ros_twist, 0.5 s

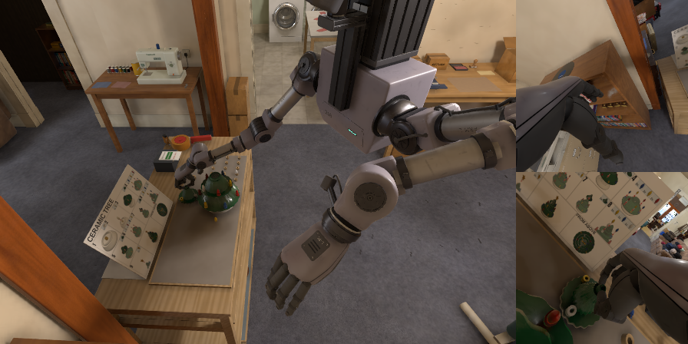R 560 -498 941, 0 0 -100, 97 -26 0, 3, tips 15 33 108, 22 57 110, 5 44 68, -11 40 60, -27 37 55. L 488 386 1466, 0 0 -100, -100 0 0, 96, tips 15 12 123, 26 -105 124, 5 -106 125, -16 -106 122, -40 -102 103. Base. Camera 665 607 1996, -31 -67 -68, -89 45 -4

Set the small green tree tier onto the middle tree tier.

right_twist: {linear: {x: 0.000, y: 0.001, z: 0.022}, angular: {x: 0.00, y: 0.00, z: 0.00}}
right_gripper: {position: 0.000}
right_thumb: {thumb_x: 0.000, thumb_y: 0.000, thumb_z: 0.000}
right_index: {index_x: 0.000, index_y: 0.000, index_z: 0.000}
right_middle: {middle_x: 0.000, middle_y: 0.000, middle_z: -0.006}
right_ring: {ring_x: 0.000, ring_y: 0.002, ring_z: -0.005}
right_little: {little_x: 0.000, little_y: 0.002, little_z: -0.005}
left_twist: {linear: {x: 0.000, y: 0.000, z: 0.000}, angular: {x: 0.00, y: 0.00, z: 0.00}}
left_gripper: {position: 0.096}
left_thumb: {thumb_x: 0.000, thumb_y: 0.000, thumb_z: 0.000}
left_index: {index_x: 0.000, index_y: 0.000, index_z: 0.000}
left_middle: {middle_x: 0.000, middle_y: 0.000, middle_z: 0.000}
left_ring: {ring_x: 0.000, ring_y: 0.000, ring_z: 0.000}
left_little: {little_x: 0.000, little_y: 0.000, little_z: 0.000}
cmd_vel: {linear: {x: 0.000, y: 0.000}, angular: {z: 0.000}}
